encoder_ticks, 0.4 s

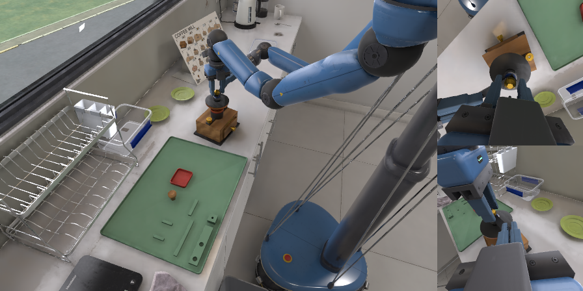R joints 4 17 83 61 -73 -71, 630 -63 1073, 41 82 -41, 89 -45 0, 7. L joints -20 40 69 0 -108 165, 619 21 1072, 0 0 -100, 57 82 0, 35. Torso joints 822. Base. Camera 91 845 1737, 37 -59 -71, -84 -54 1
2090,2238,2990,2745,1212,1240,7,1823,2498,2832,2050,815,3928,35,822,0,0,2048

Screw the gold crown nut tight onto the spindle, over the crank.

2090,2238,2990,2745,1212,1240,0,1823,2499,2829,2050,817,3922,0,822,0,0,2048
